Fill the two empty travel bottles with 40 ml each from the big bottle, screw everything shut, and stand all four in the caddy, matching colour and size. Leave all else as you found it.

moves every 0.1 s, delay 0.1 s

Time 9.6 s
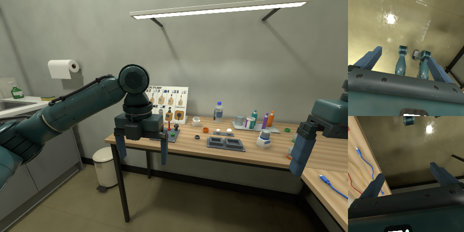C521 R570545295500600500402500520110e623524256 L479561327499600501598501479110e412540313 E512521

hold
E491501
E469502
E437504
E403506
E375508
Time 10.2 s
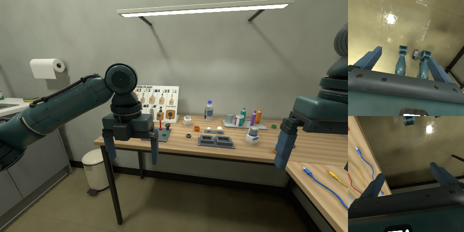C521 R565545299500600500401500514110e621524264 L473561325499600501599501486110e407539307 E506521

E356509
E349510
E355509
E374508
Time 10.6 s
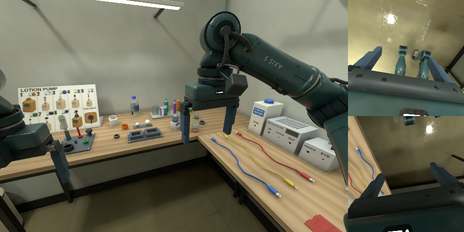C523 R518546323500600500407500464110e583525319 L424562301499600500594501535110e375541253 E474523

E404506
E440504
hold
hold
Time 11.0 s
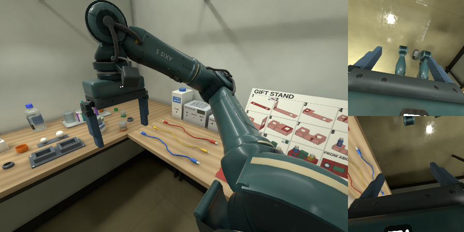C525 R475545318500600500437500422110e533524347 L404561252499600500564501577110e386539187 E447525

hold
hold
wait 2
E501500
E510500
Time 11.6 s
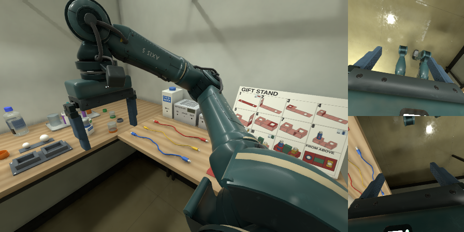C525 R468545316500600500442500418110e525524349 L402561246499600499558501581110e389539179 E445525

E527499
E552497
E578496
E604494
